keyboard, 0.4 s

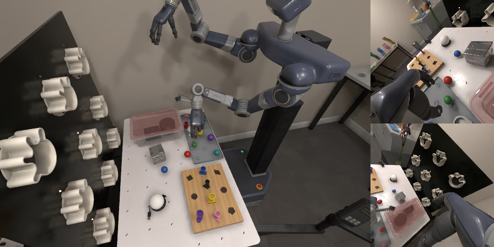R -101 311 897, 0 100 0, -75 0 -66, 96, tips 15 -12 123, 21 106 124, 4 106 125, -13 107 122, -28 104 102. L 27 746 684, 0 100 -1, 3 1 100, 56, tips 15 -11 124, 24 -82 125, 7 -82 125, -10 -40 66, -21 -38 59. Base. Camera 881, -2 70 71, 100 3 0

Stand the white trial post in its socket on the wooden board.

L> a14 f17 w66 e3 l1
